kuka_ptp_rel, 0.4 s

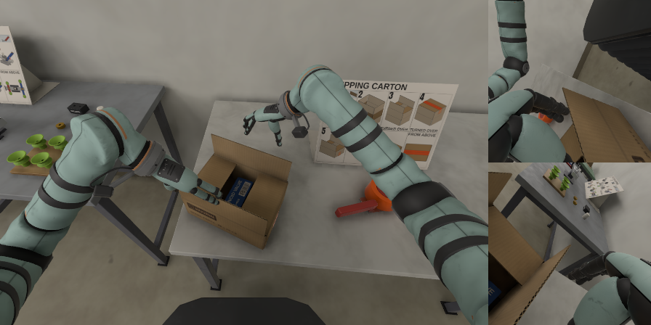R joints 57 30 -29 94 90 -94 15, 540 -50 231, 9 2 -100, 45 89 6, 81, tips 13 -11 103, 17 85 105, 4 90 105. L joints 36 39 -17 127 121 -111 -9, 358 105 230, 21 -13 -97, 31 95 -6, 81, tips 13 11 103, 17 -89 104, 4 -89 105. Torso joints 276. Base. Head 0 45. Camera 122 0 620, 64 0 -77, 0 -100 0

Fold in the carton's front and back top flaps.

R: PTP_REL {A1 -0.37, A2 -4.71, A3 -2.92, A4 -7.29, A5 -8.31, A6 4.44, A7 -2.00}
L: PTP_REL {A1 -7.02, A2 -6.76, A3 -3.18, A4 2.59, A5 -9.08, A6 -2.58, A7 -6.95}
